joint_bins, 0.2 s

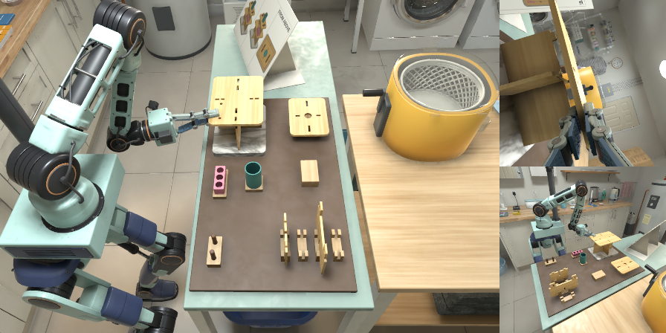R joints -62 59 17 139 59 -113 98, 342 326 153, 96 26 2, -2 -2 100, 8. Torso joints 329. Base. Camera 515 -478 953, -6 61 -79, 100 3 -5

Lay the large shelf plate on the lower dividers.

128 129 128 128 128 128 128 0 128 128 128 128
